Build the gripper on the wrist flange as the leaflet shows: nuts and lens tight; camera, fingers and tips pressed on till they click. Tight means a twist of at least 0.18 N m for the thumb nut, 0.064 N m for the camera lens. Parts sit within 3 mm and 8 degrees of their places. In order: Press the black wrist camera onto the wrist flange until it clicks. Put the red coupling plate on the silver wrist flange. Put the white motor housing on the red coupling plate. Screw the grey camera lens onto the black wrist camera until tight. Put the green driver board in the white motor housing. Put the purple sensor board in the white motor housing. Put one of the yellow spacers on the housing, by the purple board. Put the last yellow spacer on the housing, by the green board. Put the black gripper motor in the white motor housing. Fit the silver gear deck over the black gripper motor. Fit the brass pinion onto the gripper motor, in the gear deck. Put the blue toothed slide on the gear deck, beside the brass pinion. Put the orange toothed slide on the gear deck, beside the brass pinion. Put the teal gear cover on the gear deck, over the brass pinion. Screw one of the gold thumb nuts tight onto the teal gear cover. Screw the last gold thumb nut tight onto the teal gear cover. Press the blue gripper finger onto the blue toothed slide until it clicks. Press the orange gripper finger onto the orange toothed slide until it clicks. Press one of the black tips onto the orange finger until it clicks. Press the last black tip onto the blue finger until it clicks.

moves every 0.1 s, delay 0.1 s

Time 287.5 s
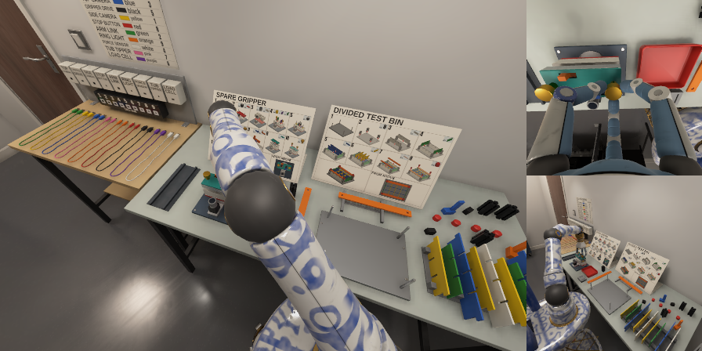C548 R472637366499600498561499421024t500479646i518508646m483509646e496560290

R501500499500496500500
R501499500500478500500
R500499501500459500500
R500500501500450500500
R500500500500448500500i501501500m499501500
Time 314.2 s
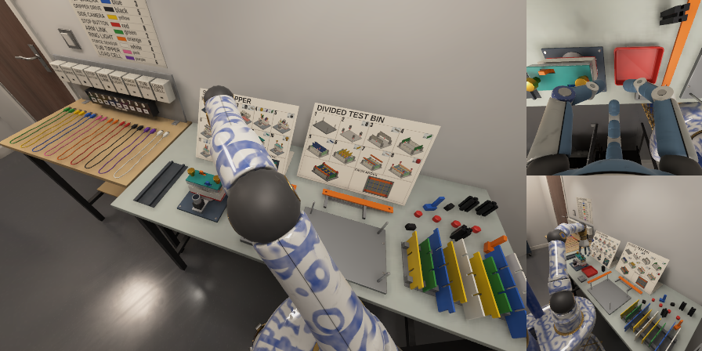C548 R472628366500600500561500421032t500476647i521512646m480511646e497558289

R517500499500499500500t500495500i504502500m496503500
R535499499500498500500t500490500i509505500m491505500
R546499498500496500500t500491500i508505500m491505500
R551499498500493500500
R553499498500489500500
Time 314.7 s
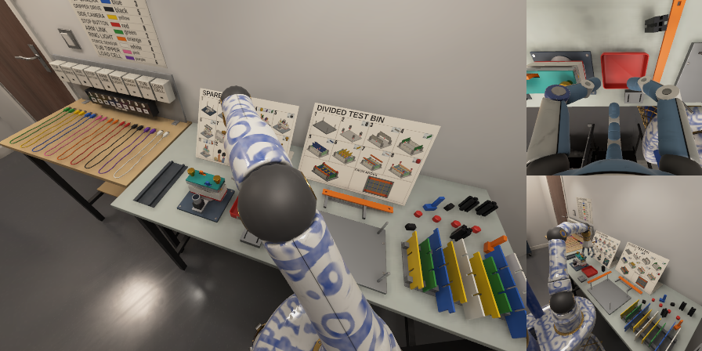C548 R485628365500600500564500423048t500468647i527515646m473515646e503553287

R553499498499486499500m499501500
R551500498499484499500
R549500498500483499500
R548499498500482500500
R547499498500482500500
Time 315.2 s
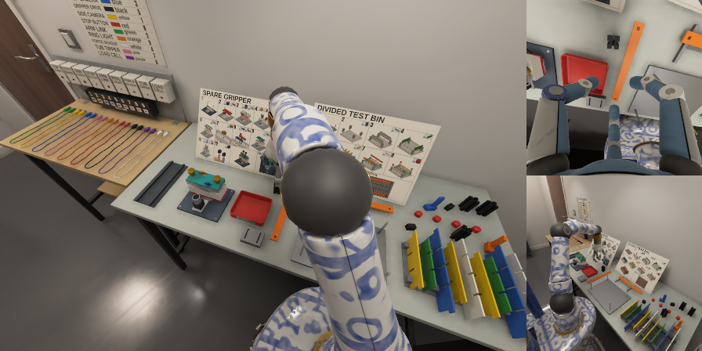C548 R513628364500600500582500443052t500466647i529517646m470517646e515546285

R546499498499482499500
R546499498499482499500
R547499499500482500500
R547500498500482500500
R546500498500481499500
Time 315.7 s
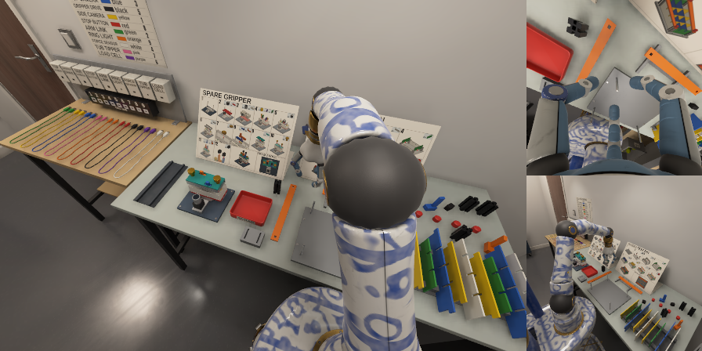C548 R538627363500600500597500474052t500466647i529517646m470517646e527542286

R546499498500481499500
R546499498500482500500
R547499498500482500500
R546499498500482499500
R546500498499482499500
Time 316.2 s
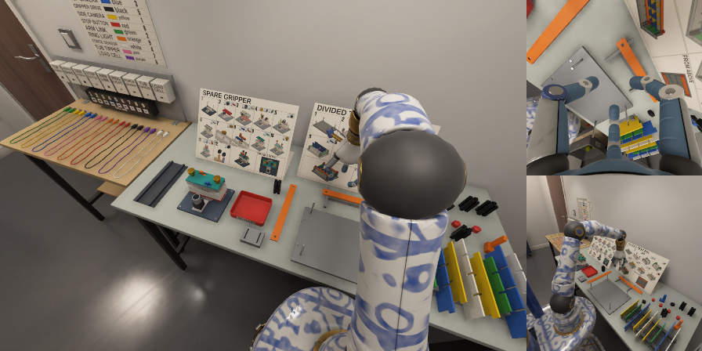C548 R563627362500600500600500509052t500466647i529517646m470517646e537542288

R547500498499482500500e516506511
R546500498500482500500
R546499498500482500500
R547499498500482499500
R547500498500482499500
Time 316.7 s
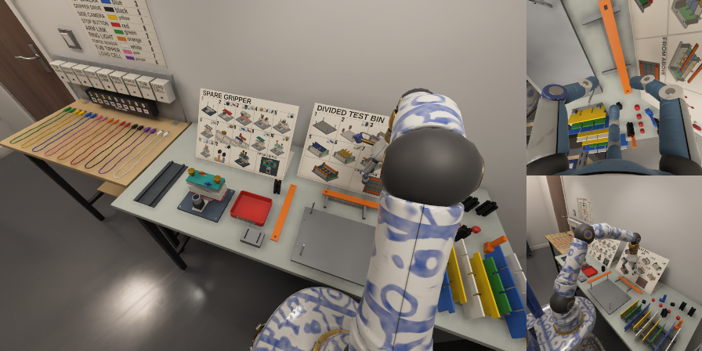C548 R589627361500600499591500542052t500466647i529517646m470517646e547546294

R546500498500482500500
R546500498500482500500
R546500498500482499500
R547502498500482499500
R548506498500482500500
